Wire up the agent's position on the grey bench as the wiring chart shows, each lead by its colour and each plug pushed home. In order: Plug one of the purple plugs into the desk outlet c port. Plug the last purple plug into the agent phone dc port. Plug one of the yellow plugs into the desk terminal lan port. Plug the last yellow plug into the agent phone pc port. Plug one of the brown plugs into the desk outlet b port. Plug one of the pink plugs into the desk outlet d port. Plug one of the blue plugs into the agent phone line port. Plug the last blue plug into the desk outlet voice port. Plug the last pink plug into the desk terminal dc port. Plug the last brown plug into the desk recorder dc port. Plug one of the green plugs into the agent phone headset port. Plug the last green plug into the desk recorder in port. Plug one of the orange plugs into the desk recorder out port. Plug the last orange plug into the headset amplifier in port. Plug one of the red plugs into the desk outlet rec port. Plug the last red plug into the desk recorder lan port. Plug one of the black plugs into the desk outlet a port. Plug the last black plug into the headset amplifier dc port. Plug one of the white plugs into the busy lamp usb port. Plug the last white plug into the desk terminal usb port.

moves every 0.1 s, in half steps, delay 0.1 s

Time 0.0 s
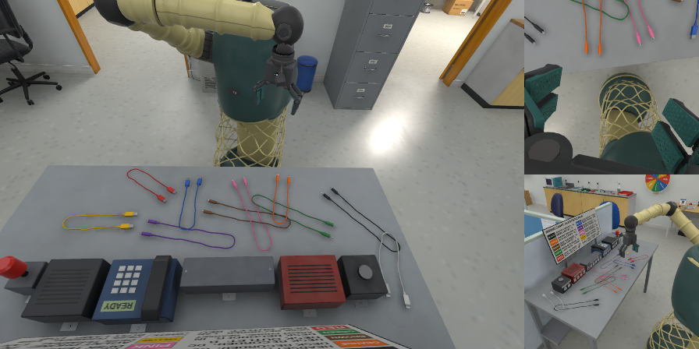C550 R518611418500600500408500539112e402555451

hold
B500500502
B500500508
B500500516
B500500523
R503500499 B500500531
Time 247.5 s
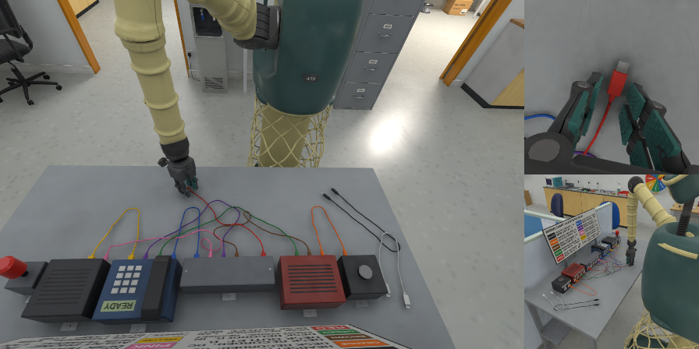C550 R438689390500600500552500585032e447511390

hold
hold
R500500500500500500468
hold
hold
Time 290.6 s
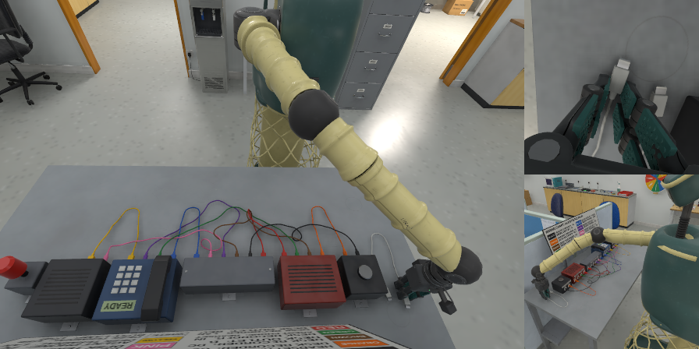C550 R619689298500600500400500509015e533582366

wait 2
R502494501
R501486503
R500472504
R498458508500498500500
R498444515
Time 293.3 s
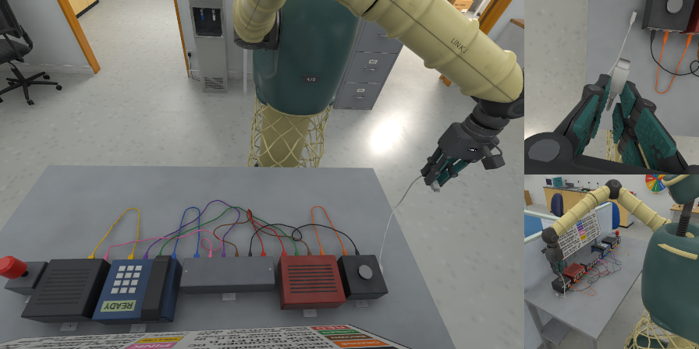C550 R617606350500600500402500517015e508506383

R495410513500506500500
R495416513502504501500
R494420515502504501500e484468523
R492428514500504500500
R491438511500504500500
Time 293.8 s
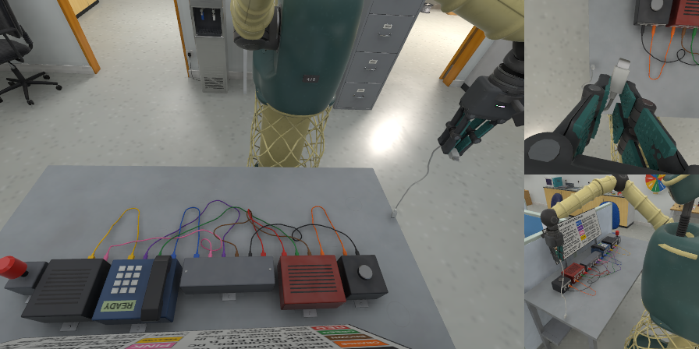C550 R615583354500600500402500522015e503496390

R492446509502504501500e490480517
R495454509
R495464504500502500500
R496472502
R496482502
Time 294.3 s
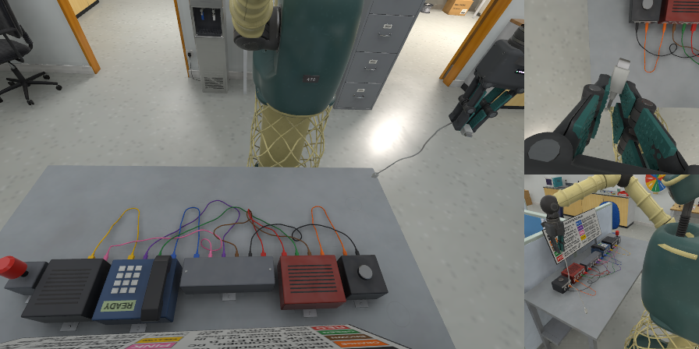C550 R613571355500600500403500525015e501491394

R499488502e496500500
R500494500
hold
hold
hold
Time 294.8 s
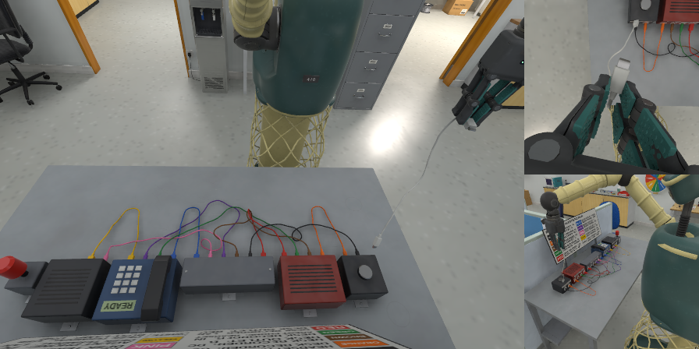C550 R613568356500600500403500525015e501491394

hold
hold
hold
hold
hold
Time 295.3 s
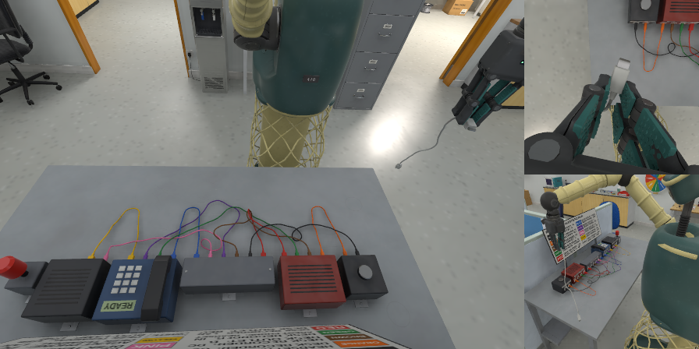C550 R613568356500600500403500525015e501491394

hold
hold
hold
hold
hold
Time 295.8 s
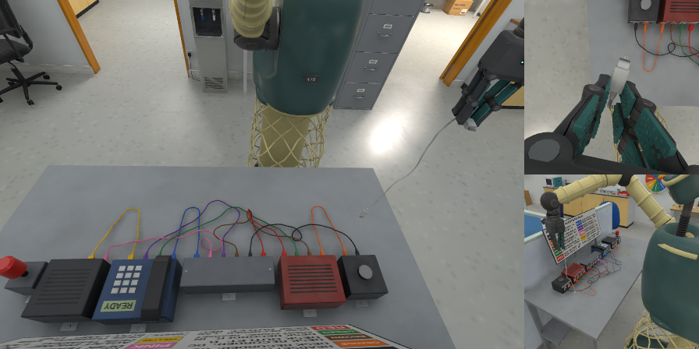C550 R613568356500600500403500525015e501491394

hold
hold
hold
hold
hold
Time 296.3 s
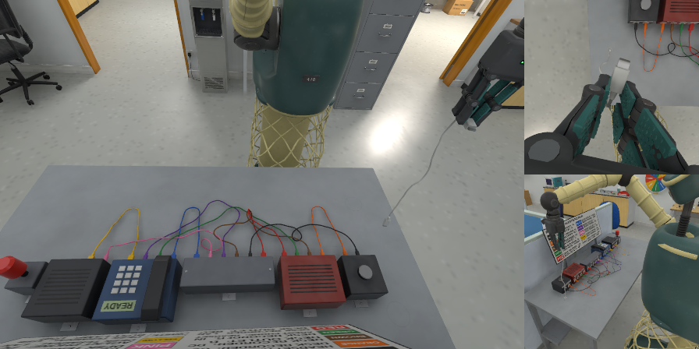C550 R613568356500600500403500525015e501491394

hold
hold
hold
hold
hold
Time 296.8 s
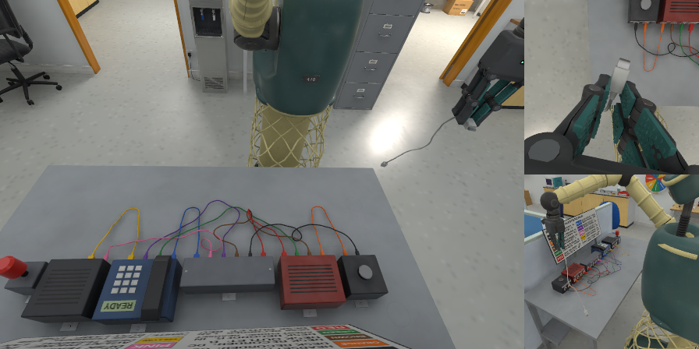C550 R613568356500600500403500525015e501491394

hold
hold
hold
hold
hold
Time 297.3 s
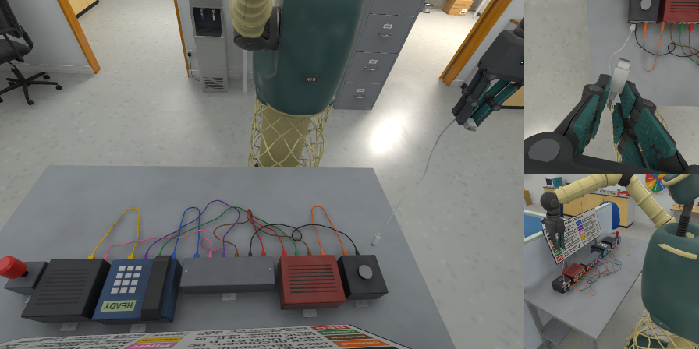C550 R613568356500600500403500525015e501491394

hold
hold
hold
hold
hold
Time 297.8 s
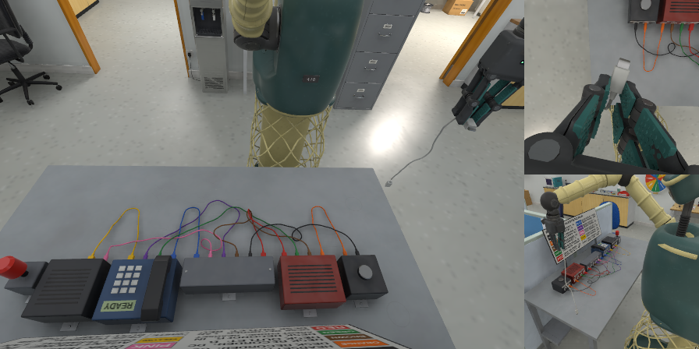C550 R613568356500600500403500525015e501491394

hold
hold
hold
hold
hold
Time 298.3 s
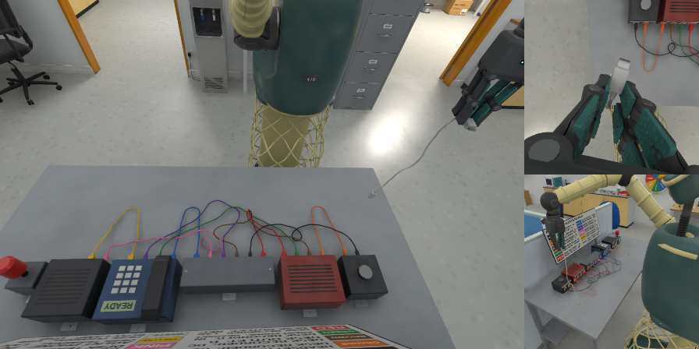C550 R613568356500600500403500525015e501491394

hold
hold
hold
hold
hold
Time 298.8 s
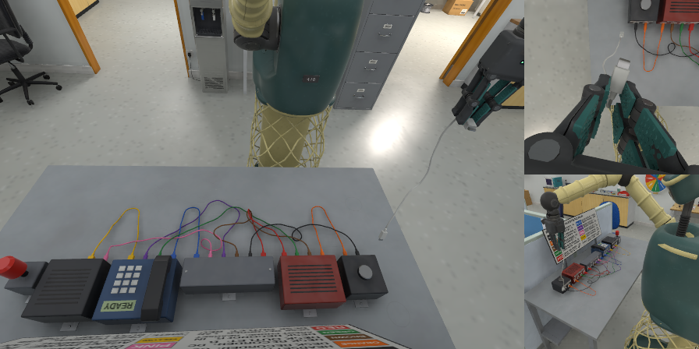C550 R613568356500600500403500525015e501491394

hold
hold
hold
hold
hold
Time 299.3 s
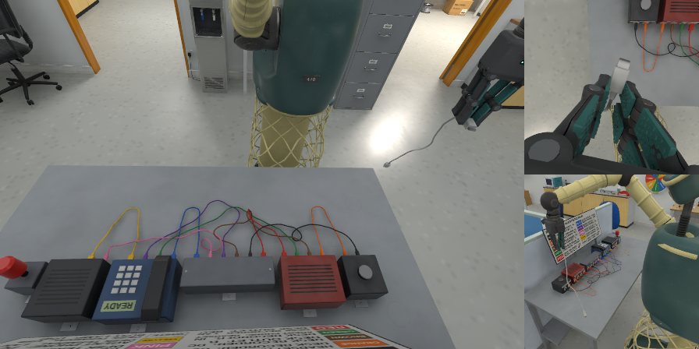C550 R613568356500600500403500525015e501491394

hold
hold
hold
hold
hold
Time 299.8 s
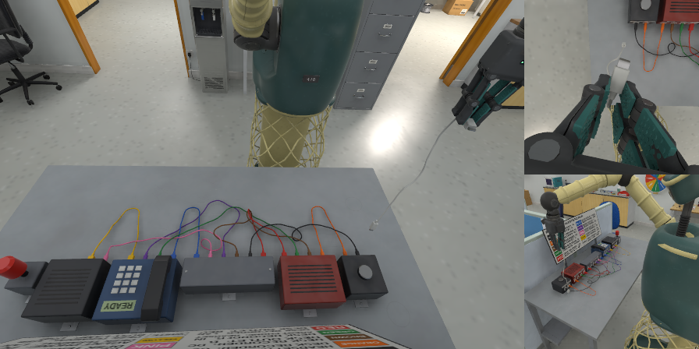C550 R613568356500600500403500525015e501491394

hold
hold
hold
hold
hold
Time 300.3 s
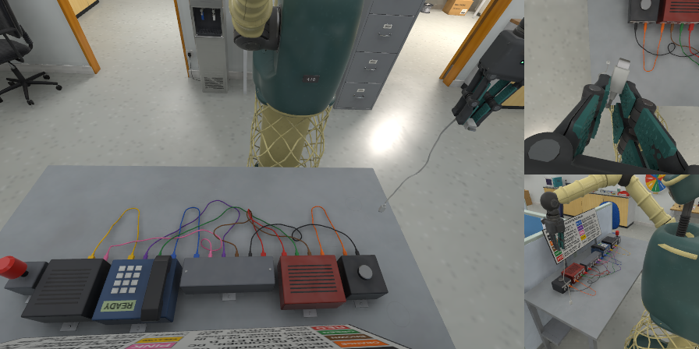C550 R613568356500600500403500525015e501491394

hold
hold
hold
hold
hold
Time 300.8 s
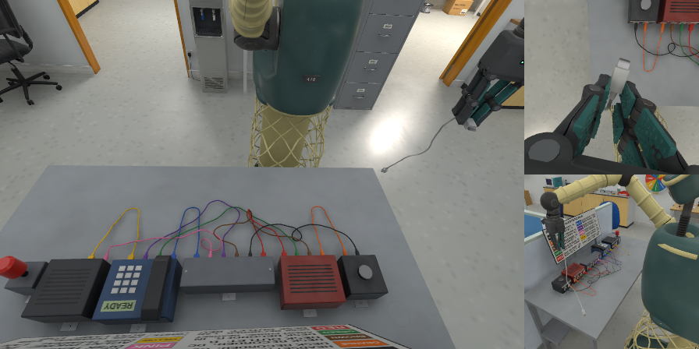C550 R613568356500600500403500525015e501491394

hold
hold
hold
hold
hold
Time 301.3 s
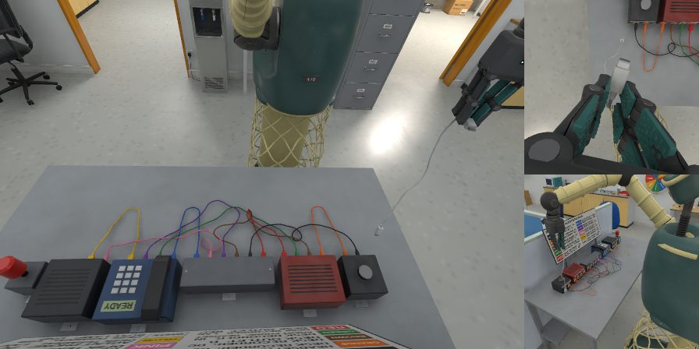C550 R613568356500600500403500525015e501491394

hold
hold
hold
hold
hold
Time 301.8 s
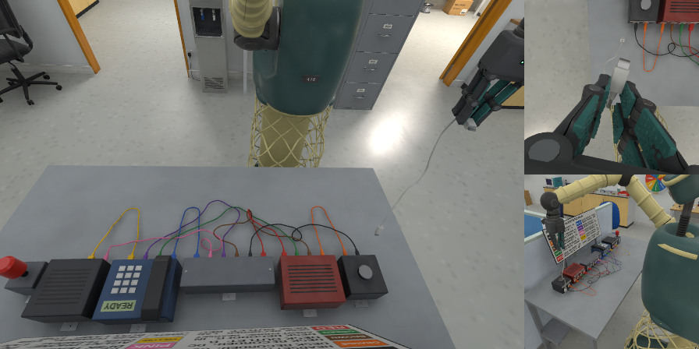C550 R613568356500600500403500525015e501491394

hold
hold
hold
hold
hold
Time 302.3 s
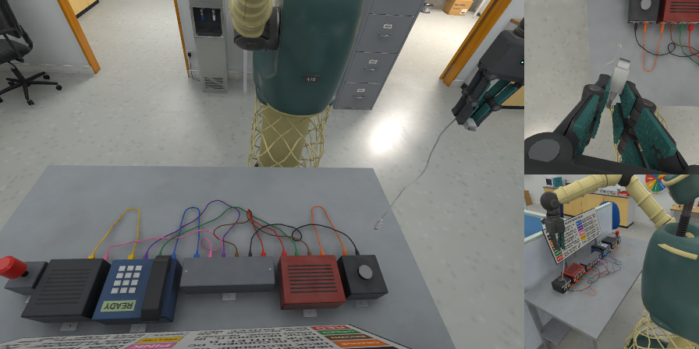C550 R613568356500600500403500525015e501491394

hold
hold
hold
hold
hold
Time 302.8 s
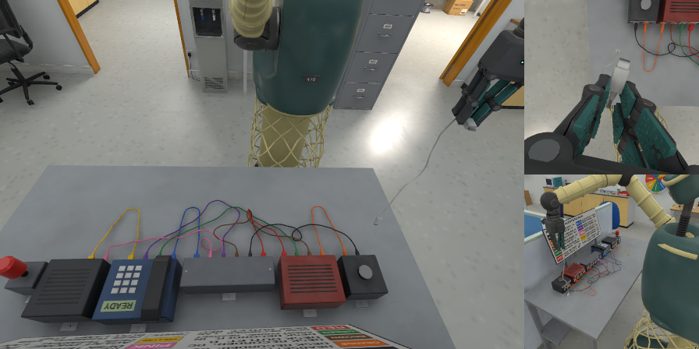C550 R613568356500600500403500525015e501491394

hold
hold
hold
hold
hold
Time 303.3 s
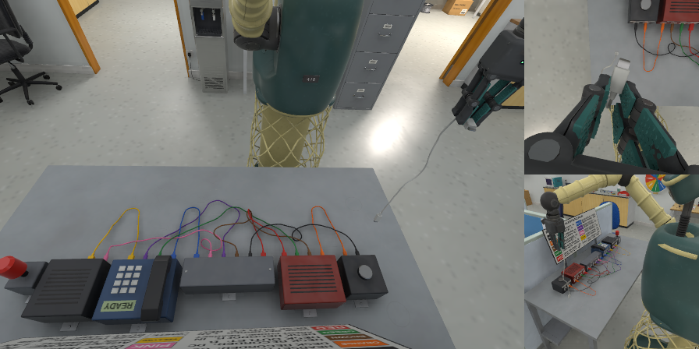C550 R613568356500600500403500525015e501491394

hold
hold
hold
hold
hold
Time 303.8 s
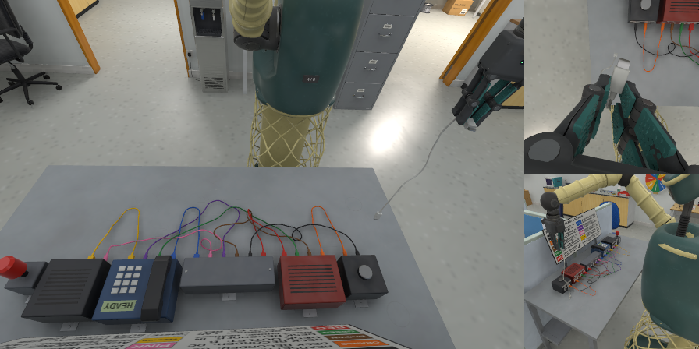C550 R613568356500600500403500525015e501491394

hold
hold
hold
hold
hold
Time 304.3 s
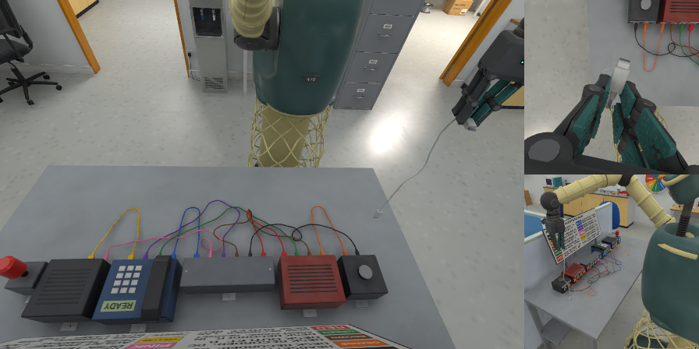C550 R613568356500600500403500525015e501491394

hold
hold
hold
hold
hold
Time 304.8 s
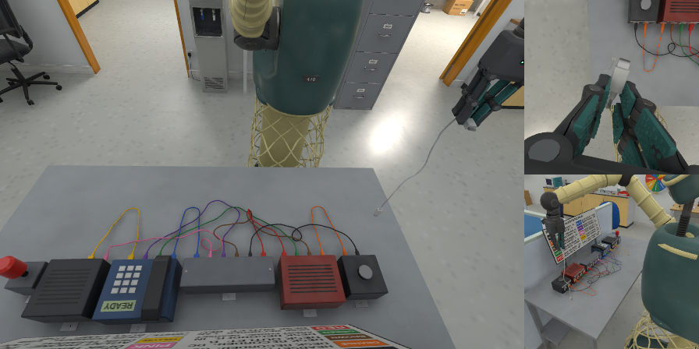C550 R613568356500600500403500525015e501491394

hold
hold
hold
hold
hold
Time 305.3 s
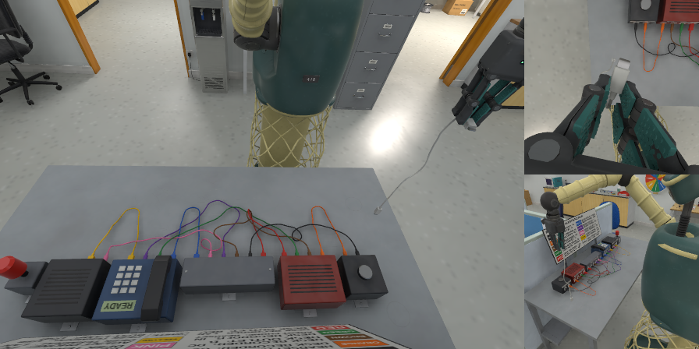C550 R613568356500600500403500525015e501491394

hold
hold
hold
hold
hold
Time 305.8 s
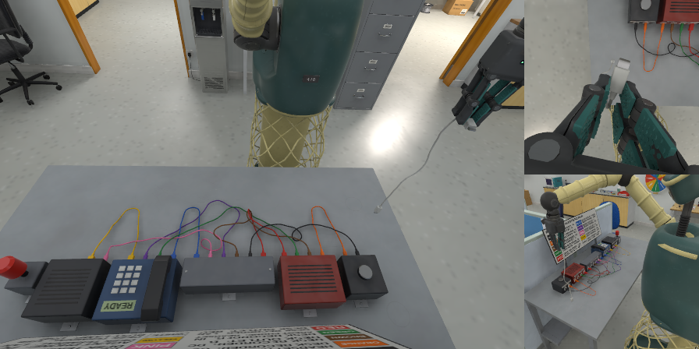C550 R613568356500600500403500525015e501491394

hold
hold
hold
hold
hold
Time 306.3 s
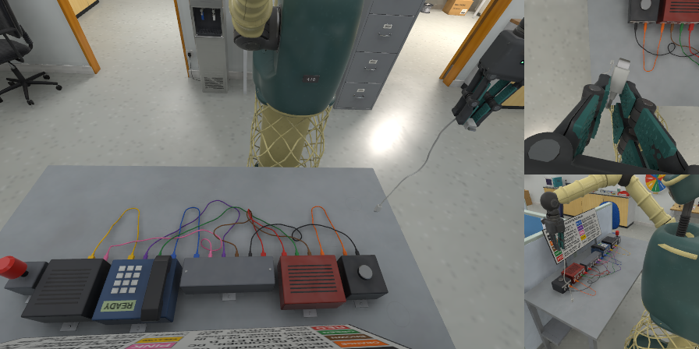C550 R613568356500600500403500525015e501491394

hold
hold
hold
hold
hold
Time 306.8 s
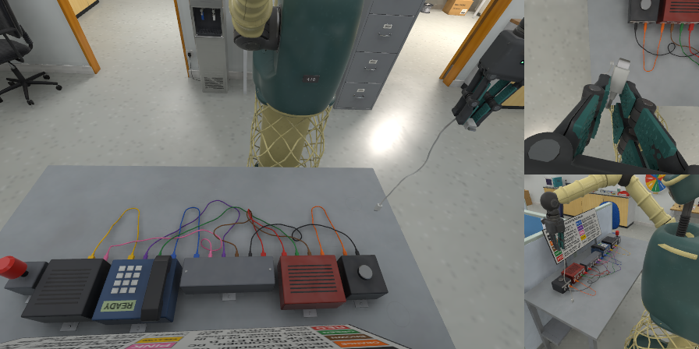C550 R613568356500600500403500525015e501491394

hold
hold
hold
hold
hold
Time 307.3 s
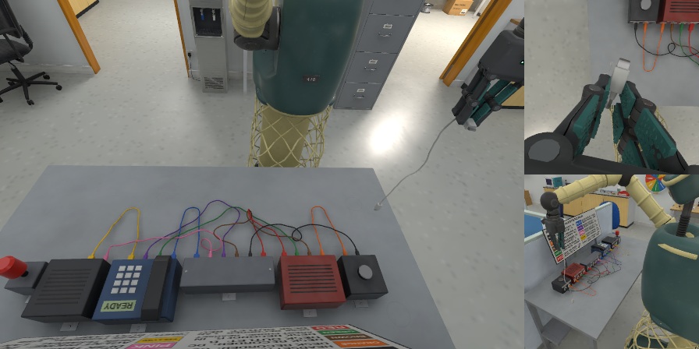C550 R613568356500600500403500525015e501491394

hold
hold
hold
hold
hold
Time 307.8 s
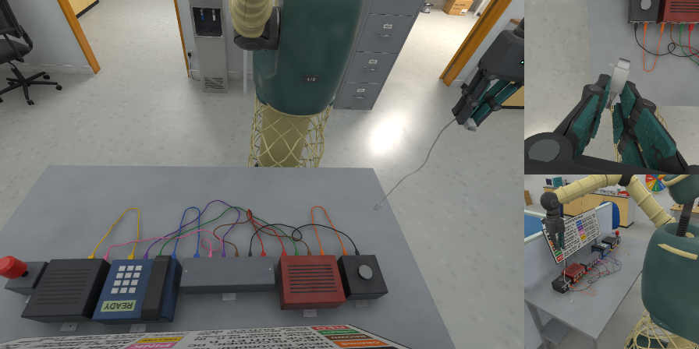C550 R613568356500600500403500525015e501491394

hold
hold
R497500501500502500500
R492500502
R484500504500502500500
R477502507500504500500
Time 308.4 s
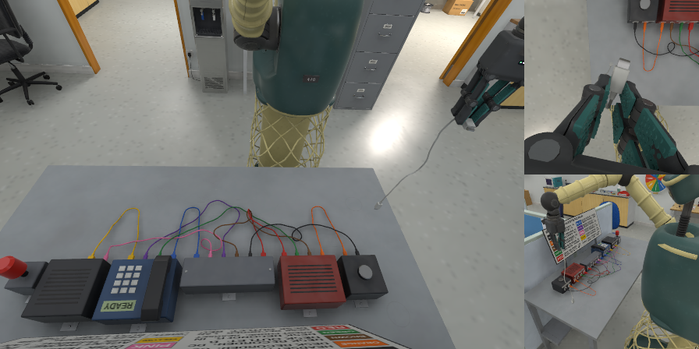C550 R612569356500600500403500526015e499491395

R469500510500504500500
R463498511500506500500e465494508
R456498511502508501500
R449500512502508501500
R441502514500508500500e444488513
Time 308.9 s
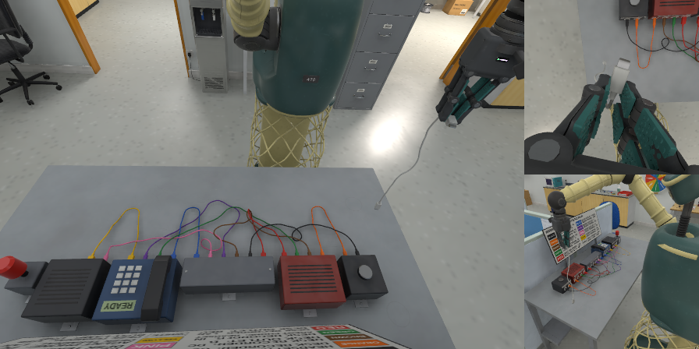C550 R602569359500600500405500531015e489488398

R434502517500510500500
R426498519502512501500e433488523
R421498521502512501500
R414500520499512502500e422492531
R410500519499512502500
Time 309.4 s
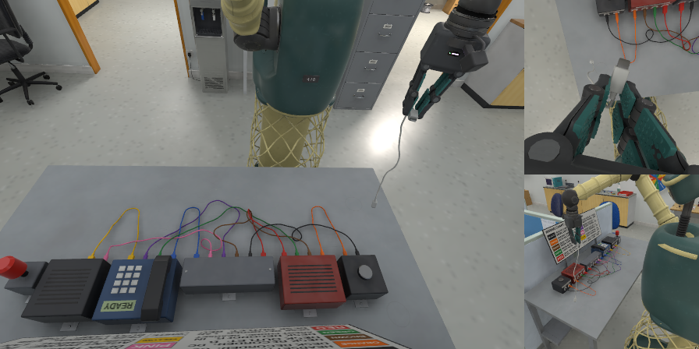C550 R582569363500600500409500541015e469485405

R407500520502512501500e418498533
R407500520502512501500
R407502520502512501500e418504538
R408500523502512501500
R406500522501512503500e418510545
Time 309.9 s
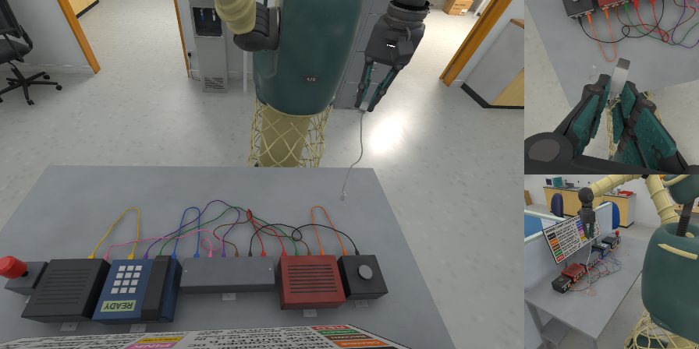C550 R557570369501600500414501551015e446485415

R409500521501512503500
R411504522502510501500e420516546
R410504524500510500500
R410508524501510503500e421526549
R410510524501510503500
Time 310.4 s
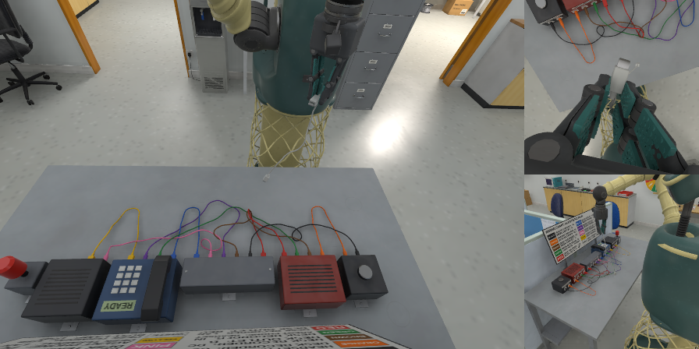C550 R531571375501600500420501560015e423490429

R409510521501510503500e423534552
R410508519501510503500
R412506520501510503500e428540553
R410504519500510500500
R407506517500510500500
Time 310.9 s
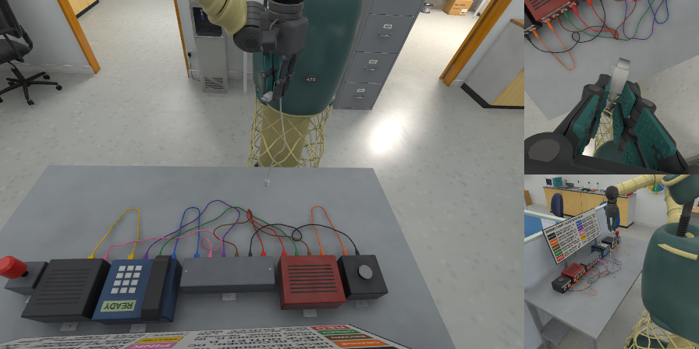C550 R507573381501600500426500567015e402502444

R407506517501510503500e429562554
R407504517501510503500e423590541
R406504514501510503500e426596543
R405506516501510503500e433602544
R407508520501510503500e440606544
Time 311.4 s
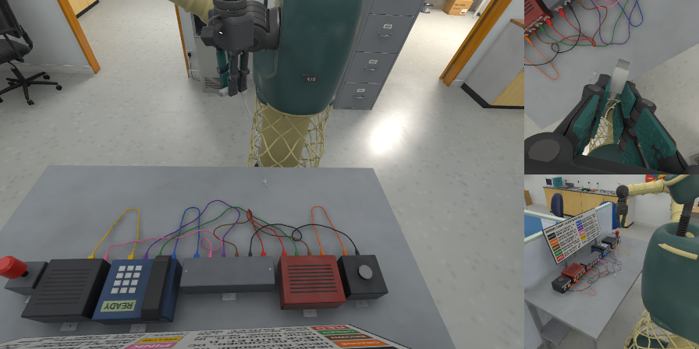C550 R481575385501600500432501574015e381526457

R411510517501510503500
R411510510501510503500
R409506505501508503500
R407506501501506503500e472584537
R404508495e477590528
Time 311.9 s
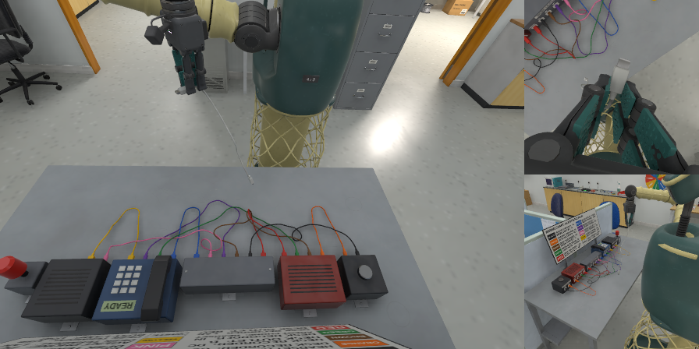C550 R456578388501600500439501579015e370551470

R404512490501502503500
R406512487501502503500
R408508488501502503500
R410514487
R412522481
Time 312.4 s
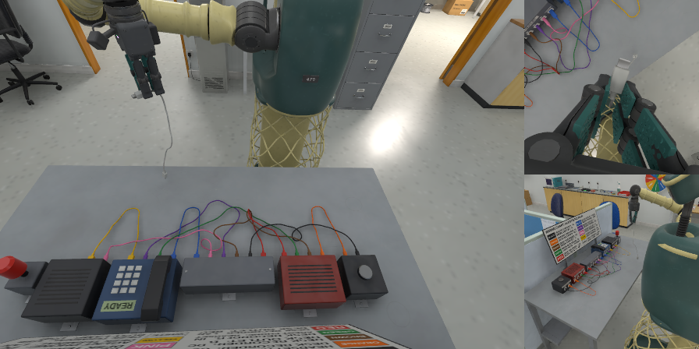C550 R430581386501600500440500580015e366570478

R419532469
R426540459501498503500
R433542452499494502500
R439542450498494503500
R442544452498494503500
